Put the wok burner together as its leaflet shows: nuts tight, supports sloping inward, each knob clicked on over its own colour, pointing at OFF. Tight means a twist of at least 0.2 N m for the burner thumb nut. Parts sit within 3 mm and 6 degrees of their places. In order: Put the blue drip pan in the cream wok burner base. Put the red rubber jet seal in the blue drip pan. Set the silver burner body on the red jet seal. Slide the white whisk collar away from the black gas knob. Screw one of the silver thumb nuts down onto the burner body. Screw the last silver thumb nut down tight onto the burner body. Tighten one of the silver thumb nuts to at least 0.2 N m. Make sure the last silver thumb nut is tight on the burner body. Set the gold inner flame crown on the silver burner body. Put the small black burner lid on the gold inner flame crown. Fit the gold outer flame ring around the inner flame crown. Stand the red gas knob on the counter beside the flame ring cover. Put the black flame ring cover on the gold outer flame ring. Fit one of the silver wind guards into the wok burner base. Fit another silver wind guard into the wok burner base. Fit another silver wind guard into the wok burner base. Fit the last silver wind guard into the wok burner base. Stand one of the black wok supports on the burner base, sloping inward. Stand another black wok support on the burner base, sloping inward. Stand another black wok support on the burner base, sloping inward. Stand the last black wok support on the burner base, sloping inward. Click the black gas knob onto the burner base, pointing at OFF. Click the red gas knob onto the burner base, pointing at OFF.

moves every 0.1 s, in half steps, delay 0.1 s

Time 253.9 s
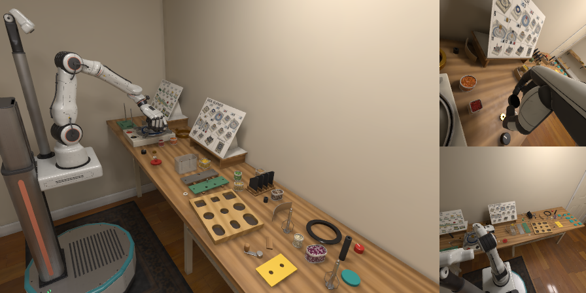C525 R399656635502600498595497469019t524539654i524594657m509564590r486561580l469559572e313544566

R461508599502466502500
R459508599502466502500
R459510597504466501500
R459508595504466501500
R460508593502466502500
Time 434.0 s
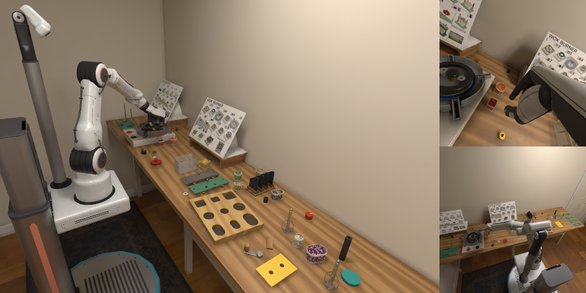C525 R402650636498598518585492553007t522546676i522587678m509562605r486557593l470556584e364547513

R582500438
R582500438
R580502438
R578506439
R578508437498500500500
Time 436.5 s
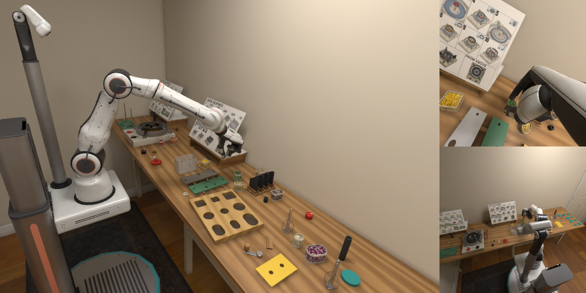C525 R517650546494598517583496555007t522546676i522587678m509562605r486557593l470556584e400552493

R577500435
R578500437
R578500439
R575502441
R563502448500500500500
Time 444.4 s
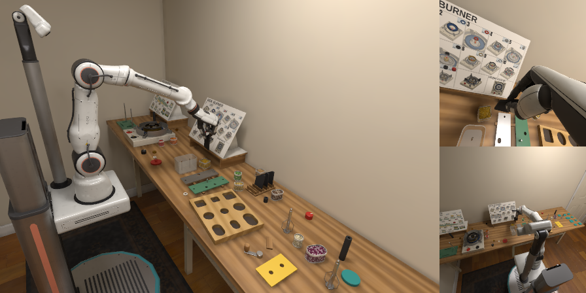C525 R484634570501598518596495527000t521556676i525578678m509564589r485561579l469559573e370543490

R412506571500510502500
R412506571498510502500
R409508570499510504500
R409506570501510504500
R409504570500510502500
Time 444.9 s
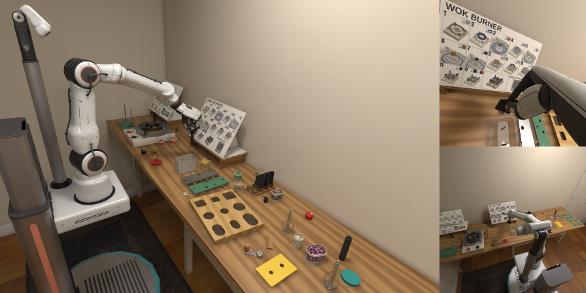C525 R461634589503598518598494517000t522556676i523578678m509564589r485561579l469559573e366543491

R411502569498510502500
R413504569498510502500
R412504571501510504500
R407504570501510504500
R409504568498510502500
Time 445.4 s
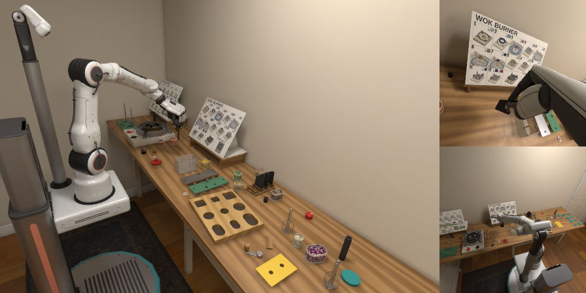C525 R437634608505598518600494506000t523555676i523578678m509564589r485561579l469559573e366544499

R412506571498510502500
R415506571500508502500
R414502571500508502500
R412498571500510502500
R411500569500510502500
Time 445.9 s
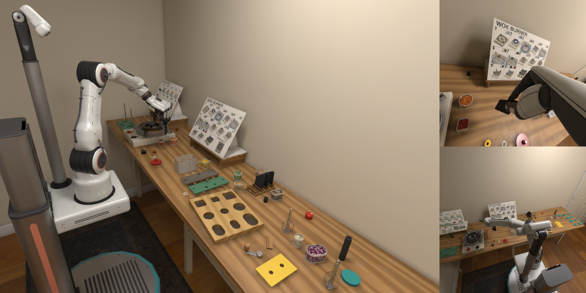C525 R414635626507598517600494496000t523555676i523578678m509564589r485561579l469559573e364548516

R411502569500510502500
R413502567500510502500
R411502569500510502500
R411502569500510502500t503530488
R411504569500508502500
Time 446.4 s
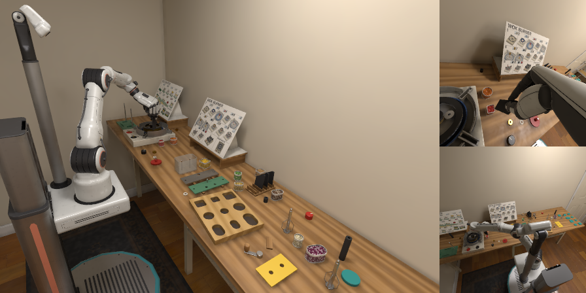C525 R390634644508598517599494485000t523555676i523578678m509564589r485561579l469559573e357559535

R413504569500508502500
R429514558500506502500
R460530536
R487532517502500500500
hold
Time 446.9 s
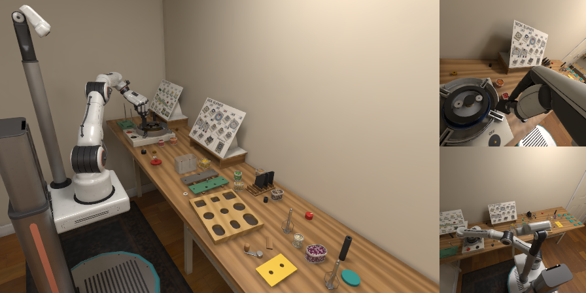C525 R371638659509598515597495478000t523555676i523578678m509564589r485561579l469559573e348577553

hold
hold
hold
hold
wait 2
R499510508500504498500
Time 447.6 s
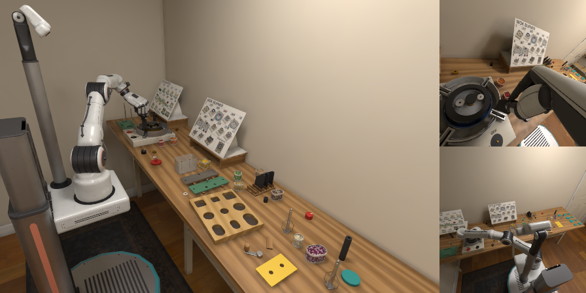C525 R371640659509598516597495478000t523555676i523578678m509564589r485561579l469559573e348576552

R500522510497508496500
R499534508
R497534507t502529488
R498530502
R496526503
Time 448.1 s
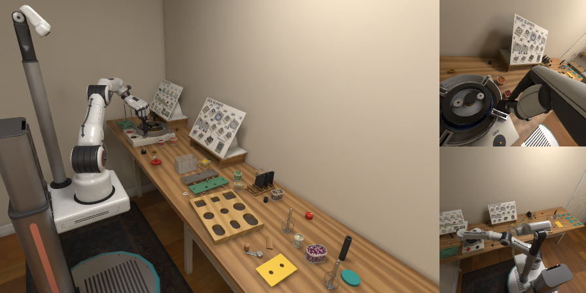C525 R371647660511598515597493475000t523555676i523578678m509564589r485561579l469559573e347581555

R497514505
hold
hold
hold
R496504503
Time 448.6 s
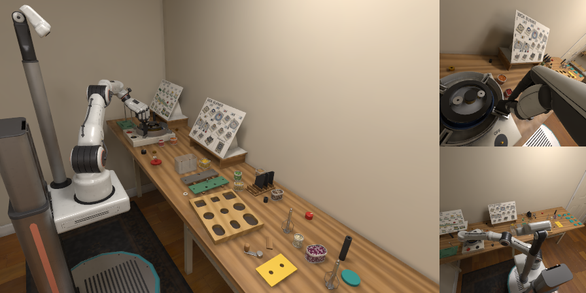C525 R372650660511598515597493475000t523555676i523578678m509564589r485561579l469559573e347581555

R496510503
R497512505
R497510505
R496512503
R496500503
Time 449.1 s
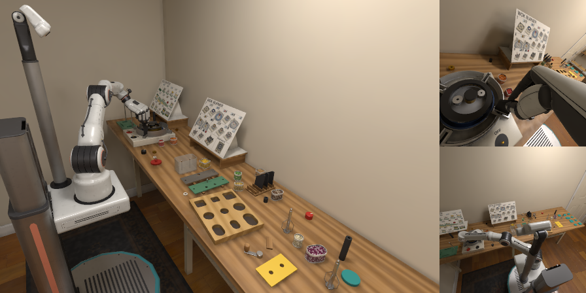C525 R372652660511598515597493475000t522556676i523578678m509564589r485561579l469559573e347581555

hold
R497500505
hold
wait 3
R499500504
R501500504
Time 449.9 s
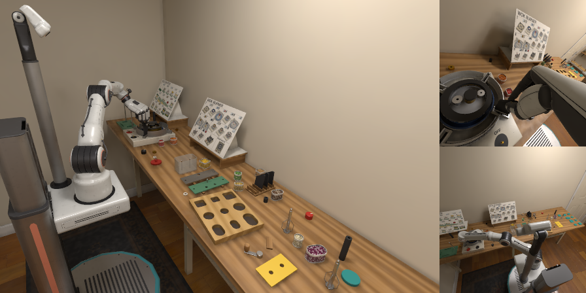C525 R372652660511598515597493475000t522555676i523578678m509564589r485561579l469559573e347581555

R503500504
R503502504t501529488
R499500504
R495500505
R491500506
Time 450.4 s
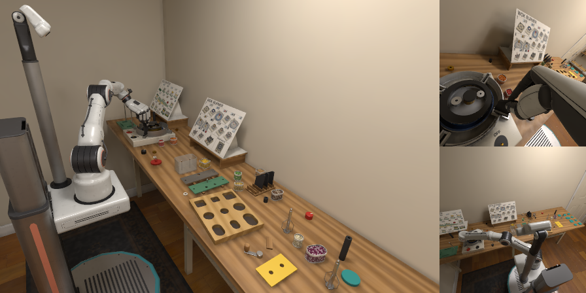C525 R373652660510598515597494475000t522555676i523578678m509564589r485561579l469559573e348580555

R491500504
R491500504
R491500506
R489500506
R491502506
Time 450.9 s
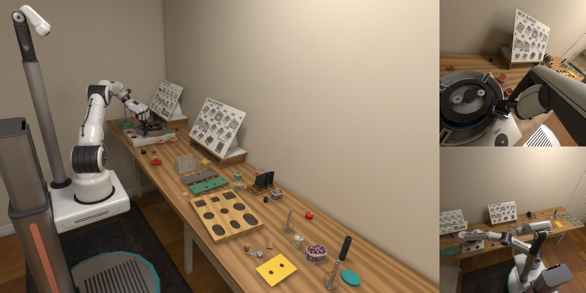C525 R371652660511598515597493475000t522555676i523578678m509564589r485561579l469559573e347581555

hold
R499500504
R503498504
R503500504
R501500504
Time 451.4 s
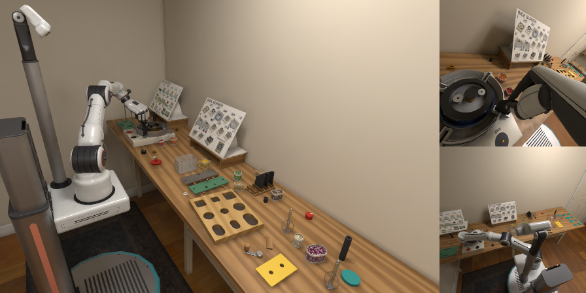C525 R371652660511598515597493475000t522555676i523578678m509564589r485561579l469559573e347581556

hold
hold
hold
R495504505
R495508505
R493510503500502498500
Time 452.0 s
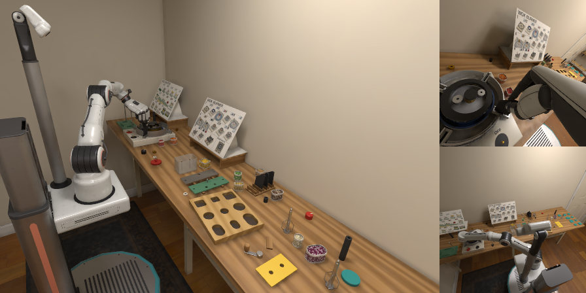C525 R371652660510598515597494475000t522556676i523578678m509564589r485561579l469559573e347581556

R494510503
R495510505
R497510505
R497510505
R497510505
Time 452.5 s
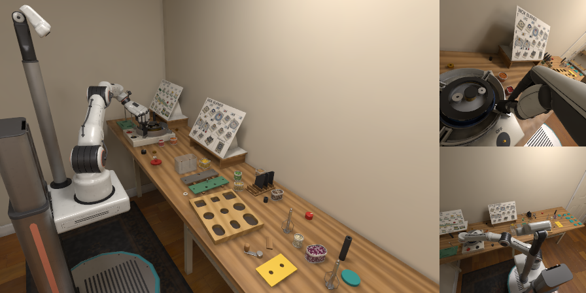C525 R371655660511598515596493474000t522556676i523578678m509564589r485561579l469559573e347582556

R495510505
R495508505
hold
R497500505
hold
hold
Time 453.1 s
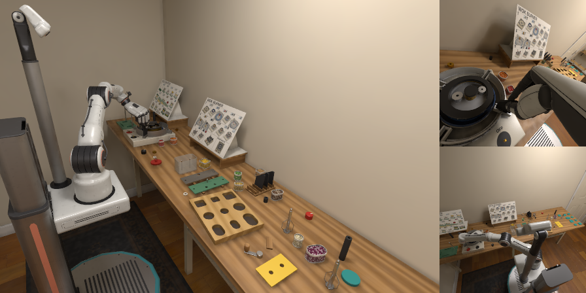C525 R371657660511598515596493474000t522556676i523578678m509564589r485561579l469559573e347582556

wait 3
Rt500516494i503482493
R499500504t500502500i500498500
Rt500499500i500501500
R497498505t500499500i500501500
R497498505t500499499i500501499
R497492505t501498499i500502499
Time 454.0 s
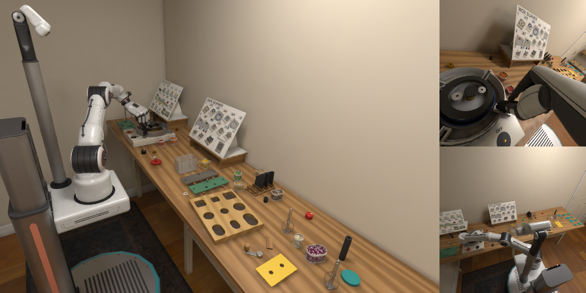C525 R371656660511598515596493474000t521553677i523580679m509564589r485561579l469559573e347582556

R496472503t501492500i499508500m500500503r500499502l501498503
R496454503t500491500i499509500m500498510r500499505l500499505
R497450505t499495500i499505500m500499507r500498505l501496506
R497458507m500497507r500498509l501498507
R497476507m500498506l501499506
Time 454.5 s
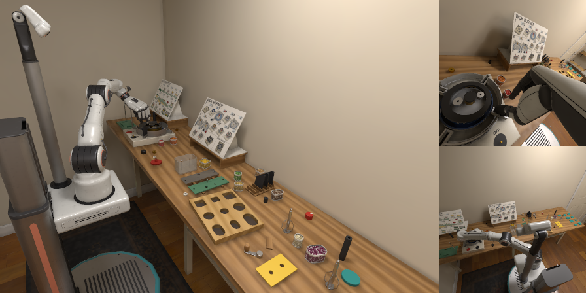C525 R371646660511598515596493474010t521544676i522589678m509562597r486559585l469556578e347580555

Rr500499506
R497502505m499500503r500500503l501500502
Rm499501502r500499502
Rm500501502
Rm500501502l500500501
R497502507m500501502
hold
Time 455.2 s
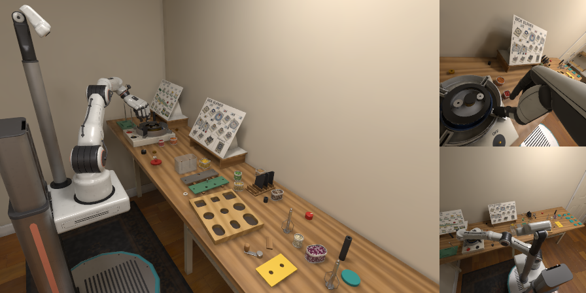C525 R371645660511598515596493474009t521545676i522588678m509561604r486557594l470555584e347581555

R497502507m500501501
hold
hold
hold
R507484497500498500500
R524468485500496500500t501506499i501494499m500500498r500501498l501500498
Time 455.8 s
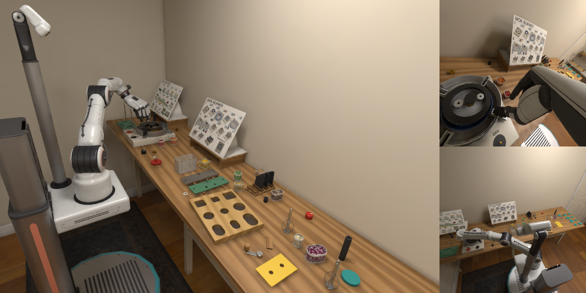C525 R371645660511598515596493474009t521545676i522588678m509562606r486557594l469555585e347581556

R550472464498494500500t500501500i500499500m499500500r500501500l501500500
R572492448496490501500t501507498i501494498m500500498r500500498l501501498
R582500440498490500500t500498501i500502501m500500501r500500501l500500501
R584498440498490498500t500502500i500498500m500500499r500499500l500500499
R584500440496490499500t500506498i500494498m500500496r500501497l500501497
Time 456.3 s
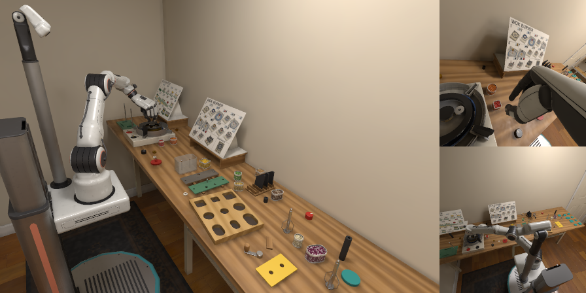C525 R389640647509598515598493482004t522548676i523585677m509562604r486557593l470556584e355565542

R584504440496490499500t500498501i499502501m500500501r500500501l500500501
R586502439498490498500
R584500440498490498500l500500502
R584498440498490498500l501500501
R582498440496490499500l501500500
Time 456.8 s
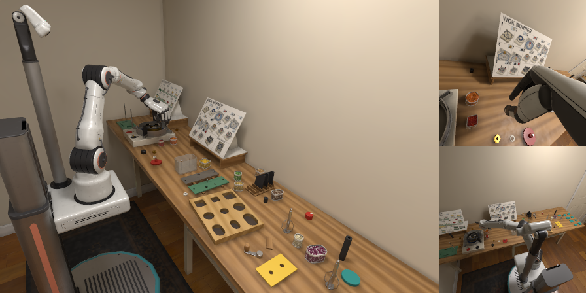C525 R413641630508599513600493493006t521546677i522586679m509562605r486557594l469556584e363552525

R580496440495490497500
R581498442497490496500
R581500442498490498500
R585500442498490498500
R585500442498492498500
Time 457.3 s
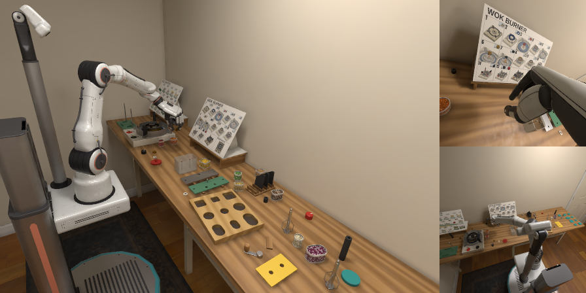C525 R436640613506599511600493504007t521546677i522587679m509562605r486557594l470556585e368547510

R585500442497492496500
R586500439497490496500
R586500437498490498500
R584500436498490498500
R584500436497490496500
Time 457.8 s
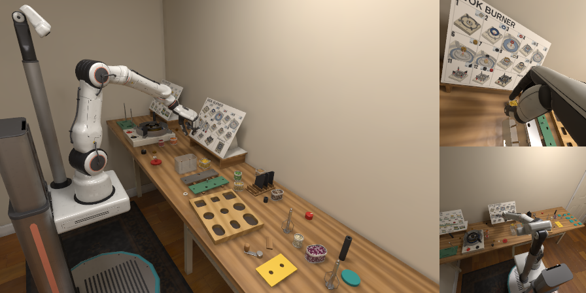C525 R460641596505599510599494514007t521546677i522587679m509562605r486557594l470556585e371545501

R584500438497490496500
R584500440498490498500
R586500439498490498500
R587500441497490496500
R587502443497490496500
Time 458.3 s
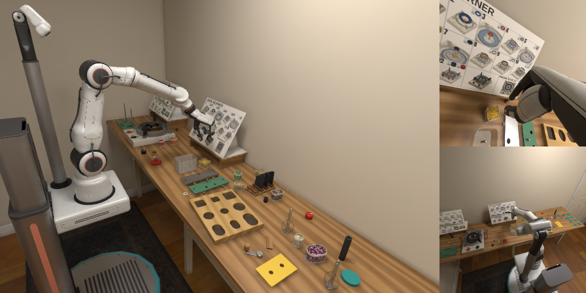C525 R487641577504600508596494526007t521546677i522587679m509562605r486557594l470556585e377545498

R587502443499490496500
R587500441500492498500
R582496440498492498500
R582498440497490496500
R579500443497490496500
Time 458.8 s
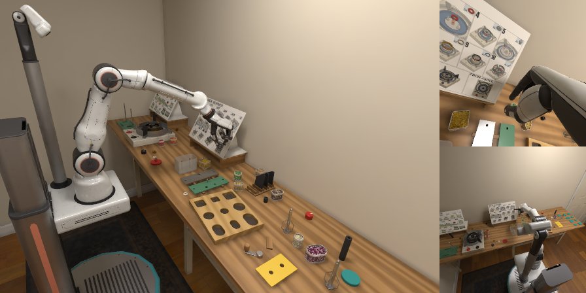C525 R509640562503600506594495535007t521546677i522587679m509562605r486557594l470556585e386547498

R583500442498490498500
R583498442498490498500
R583500442498490498500
R582502440498490498500
R582502438500490498500
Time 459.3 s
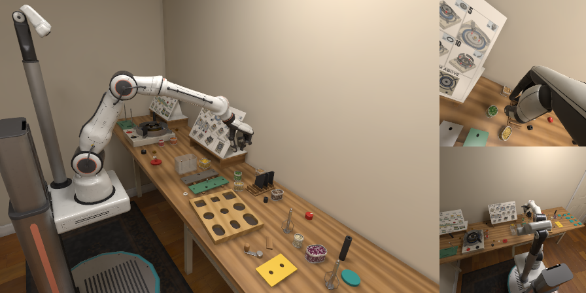C525 R532640545503600504590496544007t521546677i522587679m509562605r486557594l470556585e402553497

R580498438499490496500
R580498438497490496500
R578508439498490498500
R562540450500492498500
R539568466500496498500
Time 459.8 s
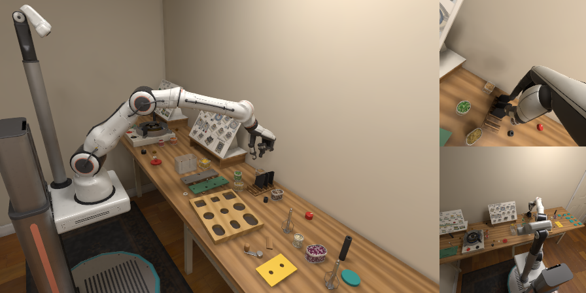C525 R555641528503600503584496553007t521546677i522587679m509562605r486557594l470556585e421566493

R516570485500498498500
R502556498
R494532503
R494510503
hold
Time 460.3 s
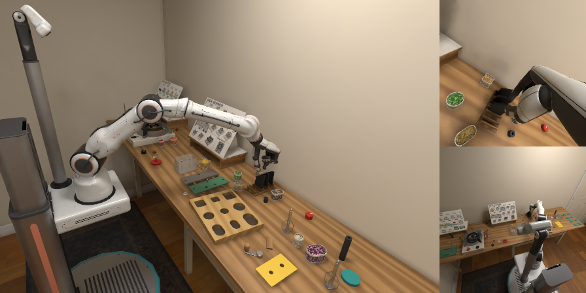C525 R559655525503600503583496555007t521546677i522587679m509562605r486557594l470556585e428574491

hold
hold
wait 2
R493520503500508498500
R489540504500514498500
R489548506498510500500
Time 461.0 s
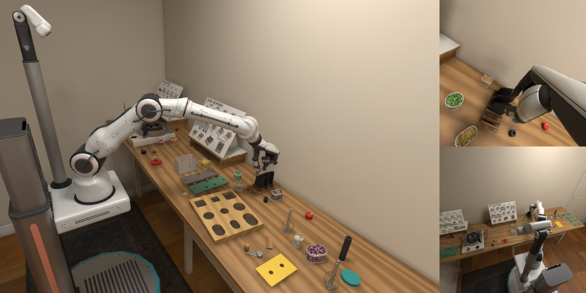C525 R559658525504600503586495552007t521546677i522587679m509562605r486557594l470556585e428573492

R493544505498506500500
R494538503
R496530501
R496518501
hold
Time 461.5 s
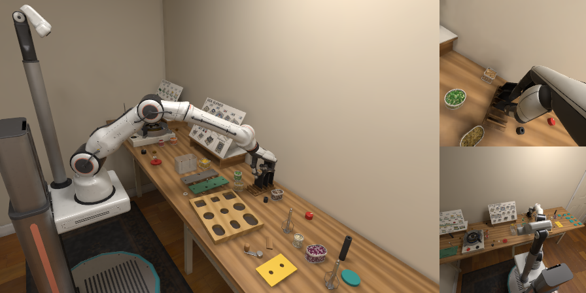C525 R558668525504600502588496548007t521546677i522587679m509562605r486557594l470556585e428574493

hold
hold
hold
hold
R496498501
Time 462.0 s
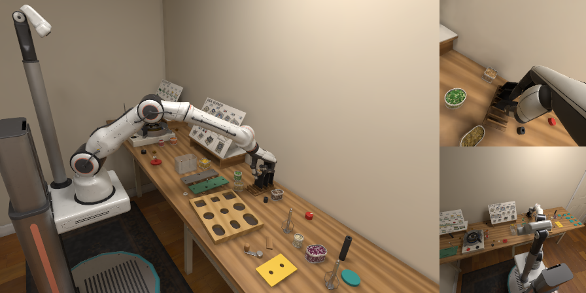C525 R558668525504600502588496548007t521546677i522587679m509562605r486557594l470556585e428574493

hold
hold
hold
Rt500505500i501494500
Rt500506500i501493500
Rt500506500i501493500
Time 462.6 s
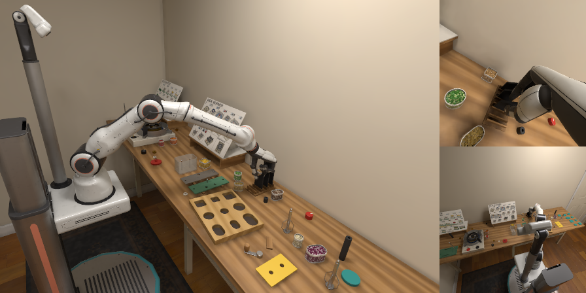C525 R558668525504600502588496548005t522547677i522585679m509562605r486557594l470556585e428574493

Rt500506500i501493500
Rt500506500i501493500
Rt500505498i501494497r500500499
Rt501511496i502488495m500500496r500500496l500500497
Rt502518493i503483492m500499495l501500496
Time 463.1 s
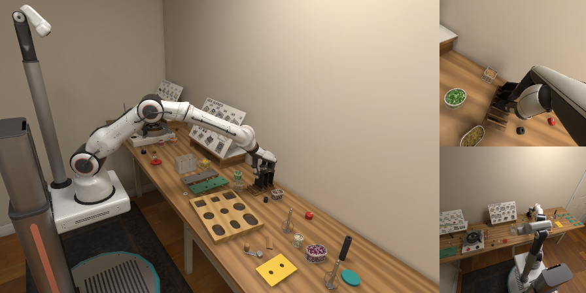C525 R558668525504600502588496548000t521553678i523578680m509562605r486557594l470556585e428574493

Ri503482493m500500495r500500496l501501496
Rt502518494i503481493m500500495r500500496l501501496
Rm500500496r500500496
Rm500500496r500501496l500501497
Rm500500496r500501496l500501497
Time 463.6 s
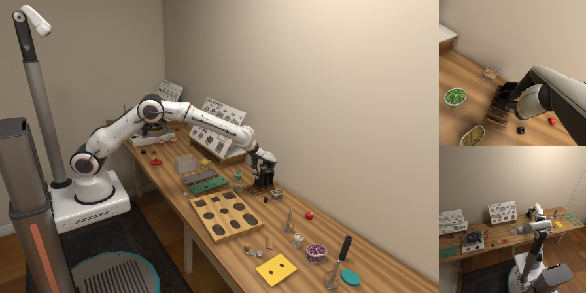C525 R558668525504600502588496548000t522554677i523577678m509561597r486557586l470557578e428574493

Rm500500496r500501496l500501497
Rm500500496r499501496l500501497
hold
Rm500501497r499502498l500501498
hold
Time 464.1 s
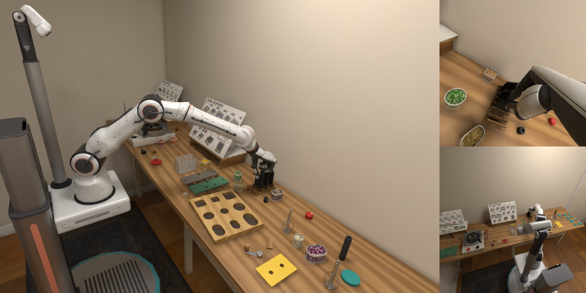C525 R558668525504600502588496548000t522554677i523577678m509562591r486558581l469559573e428574493

Rm500502498r500502499
hold
R496496501t502519494i503481493r500502499
R494482501t503528489i505472488m500500501r500501500
R494460499t504531487i506469486
R494432501i506468486
R494412503m500500499r499500499
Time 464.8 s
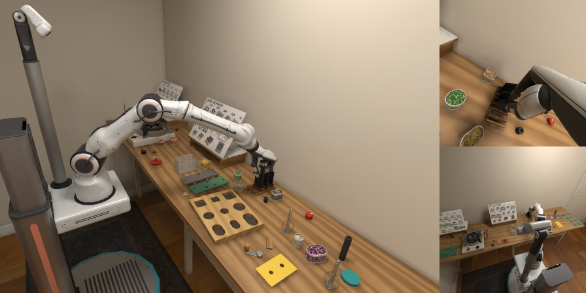C525 R558664525504600502588496548000t521555676i523577678m509564590r486561580l469559572e427573493

R496398503
R498394500
R495396505
R486394515500498500500
R464416535500494500500
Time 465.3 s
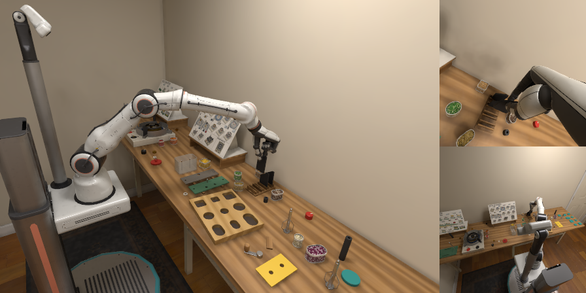C525 R558638526504600502588495548000t522555676i523577679m509564589r485561579l469559572e423568493

R441444554500490500500
R428474572500490502500
R423492579500488502500
R422504582498488500500
R421504580498488500500
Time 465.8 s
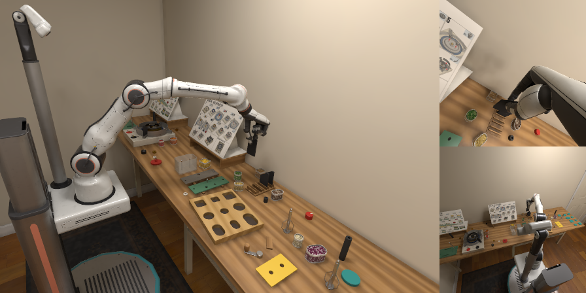C525 R544625541504600503583495555000t522555676i523577679m509564589r485561579l469559572e413560496

R419500580500488502500
R417498580500488502500
R417498580500488502500
R421500578500488502500
R423500579500488502500
